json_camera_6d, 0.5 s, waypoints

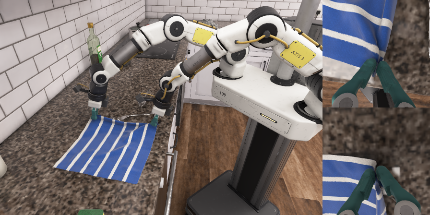R -276 32 860, -27 80 54, -1 -56 83, 2. L -27 57 826, -30 76 58, 20 -55 81, 2. Camera 557, 0 -83 -56
{"right": {"position": [-0.276, 0.032, 0.860], "rotation": [-0.964, -0.213, -0.160, -0.013, -0.563, 0.826], "gripper": 0.002}, "left": {"position": [-0.027, 0.057, 0.826], "rotation": [-0.933, -0.359, -0.010, 0.201, -0.545, 0.814], "gripper": 0.002}}

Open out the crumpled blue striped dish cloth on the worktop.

{"right": {"position": [-0.247, -0.016, 0.876], "rotation": [-0.965, -0.210, -0.158, -0.012, -0.565, 0.825], "gripper": 0.000}, "left": {"position": [-0.001, 0.010, 0.839], "rotation": [-0.934, -0.357, -0.008, 0.201, -0.545, 0.814], "gripper": 0.000}}
